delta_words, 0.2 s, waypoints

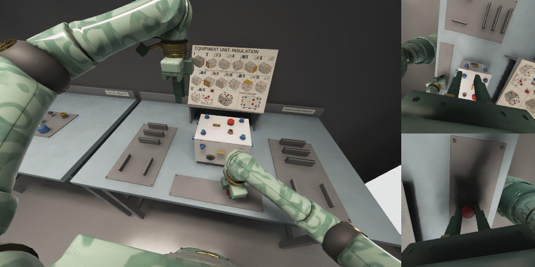R 121 557 214, 1 100 0, 17 0 -99, 29. L -66 226 395, -1 100 0, 17 0 99, 28. Base. Camera 573, 0 71 70, 100 0 0

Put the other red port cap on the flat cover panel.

R up 10 ccw 1 close 29 L right 0 tipaway 0 B500500500
